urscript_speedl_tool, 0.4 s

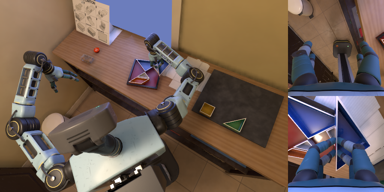R -37 866 631, 6 100 0, 99 -6 12, 0, tips 18 -6 130, 19 8 131, -19 7 131, -19 -6 130. L -561 694 433, 0 100 0, 88 0 47, 112, tips 19 66 131, 19 -66 131, -19 -66 131, -19 66 131. Base. Camera 963, -13 90 42, 99 15 0

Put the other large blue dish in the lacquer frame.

speedl(in_tool([0.035, -0.206, -0.004, -0.04, -0.03, 0.38]), a=5) # right
rq_move(255) # right
set_thumb([0.000, -0.001, 0.006]) # right
set_index([0.000, 0.000, 0.000]) # right
set_middle([0.000, 0.000, 0.000]) # right
set_ring([0.000, -0.001, 0.003]) # right
speedl(in_tool([0.000, 0.000, 0.000, 0.00, 0.00, 0.00]), a=5) # left
rq_move(0) # left
set_thumb([0.000, 0.000, 0.000]) # left
set_index([0.000, 0.000, 0.000]) # left
set_middle([0.000, 0.000, 0.000]) # left
set_ring([0.000, 0.000, 0.000]) # left
set_base([0.000, 0.000, 0.000])
